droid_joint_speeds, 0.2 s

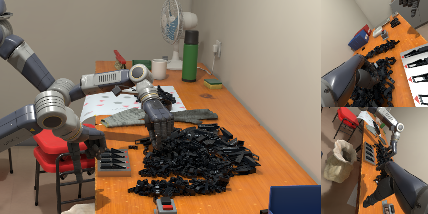R joints 88 40 -60 105 81 -94 -68, 405 -320 843, 26 3 -97, 41 90 14, 72, tips 15 -12 123, 16 105 124, 6 43 74, -9 40 67, -21 39 59. L joints -10 52 -14 54 48 -71 -49, 608 -83 814, 7 -19 -98, -35 91 -21, 0, tips 15 -35 125, 16 -56 126, 6 -44 68, -10 -41 61, -21 -40 55. Torso joints 480. Base. Camera 413 -1566 1377, 13 95 -28, 99 -12 4

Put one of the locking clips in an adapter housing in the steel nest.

[0.00, 0.00, 0.00, 0.00, 0.00, 0.00, 0.00, 0.25, 0.000, 0.000, 0.000, 0.000, 0.000, 0.000, 0.000, 0.000, 0.000, 0.000, 0.000, 0.000, 0.000, 0.000, 0.000, 0.04, 0.02, -0.05, 0.06, 0.04, -0.35, -0.01, 1.00, 0.000, 0.000, 0.000, 0.000, 0.000, 0.000, 0.000, 0.000, 0.000, 0.000, 0.000, 0.000, 0.000, 0.000, 0.000, 0.000, 0.000, 0.000, 0.00]
